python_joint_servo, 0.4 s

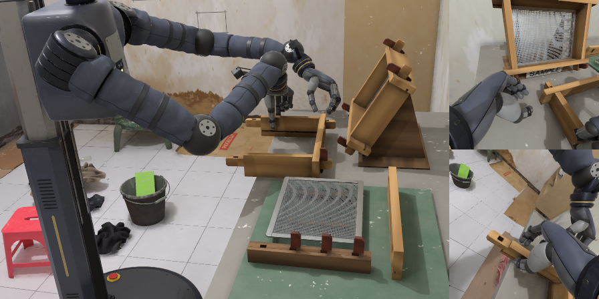R joints 52 1 -53 78 57 -77 -23, 518 128 863, -2 -1 -100, 18 98 -2, 35, tips 15 22 125, 23 71 125, 6 71 125, -10 40 66, -21 39 60. L joints 60 42 -64 68 -77 44 -172, 665 175 877, -14 -63 -76, -98 21 0, 24, tips 15 -28 124, 21 -67 125, 4 -67 125, -13 -67 122, -28 -69 109. Torso joints 663. Camera 472 -1287 1413, -7 91 -41, 100 4 -8
right.servo_j([0.911, 0.010, -0.921, 1.357, 1.001, -1.338, -0.402])
right.gripper.move(0.035)
right.move_thumb(0.015, 0.022, 0.125)
right.move_index(0.023, 0.071, 0.125)
right.move_middle(0.006, 0.071, 0.125)
right.move_ring(-0.010, 0.040, 0.066)
right.move_little(-0.021, 0.039, 0.060)
left.servo_j([1.052, 0.728, -1.118, 1.194, -1.341, 0.768, -3.000])
left.gripper.move(0.024)
left.move_thumb(0.015, -0.028, 0.124)
left.move_index(0.021, -0.067, 0.125)
left.move_middle(0.004, -0.067, 0.125)
left.move_ring(-0.013, -0.067, 0.122)
left.move_little(-0.028, -0.069, 0.109)
torso.move(0.663)

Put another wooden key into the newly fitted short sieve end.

right.servo_j([0.950, 0.030, -0.891, 1.414, 1.031, -1.403, -0.368])
right.gripper.move(0.034)
right.move_index(0.024, 0.071, 0.125)
left.move_thumb(0.015, -0.027, 0.124)
left.move_middle(0.004, -0.066, 0.125)
